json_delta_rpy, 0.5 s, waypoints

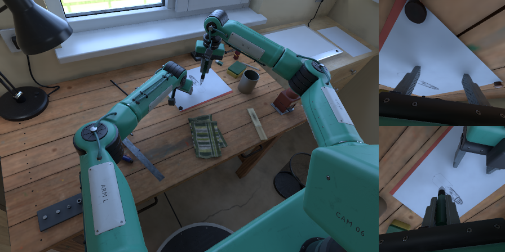R 734 -287 110, 0 0 -100, 51 86 0, 14. L 745 -191 18, 35 -43 -83, 78 63 0, 79. Base. Camera 158 205 699, 46 -39 -80, -48 -87 14

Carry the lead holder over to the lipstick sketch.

{"right": {"position": {"x": 0.6, "y": -0.9, "z": -0.6}, "rotation": {"roll": 0.1, "pitch": 0.2, "yaw": 0.0}, "grip": 0.00}, "left": {"position": {"x": -8.1, "y": -1.3, "z": -3.3}, "rotation": {"roll": 0.1, "pitch": 0.0, "yaw": -1.0}}, "base": {"forward": -0.1, "left": 0.0, "turn_left": 0.0}}
